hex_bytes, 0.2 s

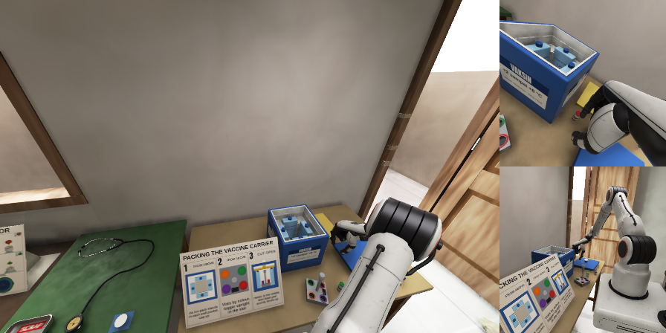R 458 770 569, -15 99 -7, -33 2 94, 20, tips 21 38 177, 22 96 178, 9 62 105, -14 57 94, -30 55 84. Base. Camera 900, 0 47 88, 100 0 0

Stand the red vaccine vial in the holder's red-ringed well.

7ED9D88E27E4831839DBE800800800800800800800800800800800800800800800800800800
